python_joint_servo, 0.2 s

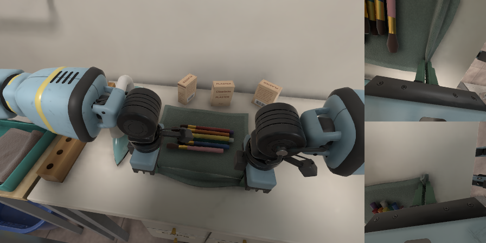R joints 122 34 -105 120 -95 77 -4, 410 -118 837, 0 0 -100, -100 0 0, 5. L joints 118 35 -100 120 84 -81 -5, 412 120 837, 0 0 -100, -100 0 0, 4. Torso joints 377. Base. Head 9 49. Camera 201 12 1277, 65 10 -75, 15 -99 0
right.servo_j([2.123, 0.600, -1.825, 2.102, -1.660, 1.352, -0.064])
right.gripper.move(0.005)
left.servo_j([2.062, 0.615, -1.753, 2.095, 1.462, -1.407, -0.084])
left.gripper.move(0.004)
torso.move(0.377)
base.move(0.000, 0.000, 0.000)
head.move(0.152, 0.849)

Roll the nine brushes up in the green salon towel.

right.servo_j([2.143, 0.603, -1.806, 2.099, -1.632, 1.370, -0.075])
right.gripper.move(0.007)
left.servo_j([2.080, 0.618, -1.734, 2.094, 1.491, -1.427, -0.092])
left.gripper.move(0.003)
head.move(0.154, 0.849)
